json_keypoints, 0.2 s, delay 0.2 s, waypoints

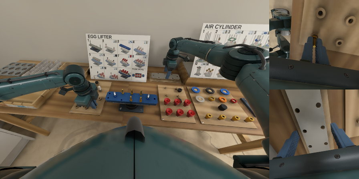R 625 -233 41, 0 0 -100, -100 10 0, 72. L 362 216 37, 0 0 -100, 100 -9 0, 8. Base. Head 0 49. Camera 107 0 456, 66 0 -75, 0 -100 0
{"right": {"points": [625.5, -232.9, 161.5, 671.1, -237.7, 41.4, 579.5, -228.6, 41.5]}, "left": {"points": [362.0, 215.9, 156.6, 375.9, 214.8, 36.6, 348.3, 217.4, 36.6]}, "base": [0.0, 0.0, 0.000], "head": [-0.002, 0.850]}

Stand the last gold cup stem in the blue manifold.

{"right": {"points": [625.4, -233.2, 161.9, 671.1, -237.3, 41.8, 579.5, -229.2, 41.9]}, "left": {"points": [363.0, 215.9, 163.7, 373.1, 215.2, 43.7, 353.2, 217.1, 43.7]}, "base": [-0.1, 0.2, 0.000]}
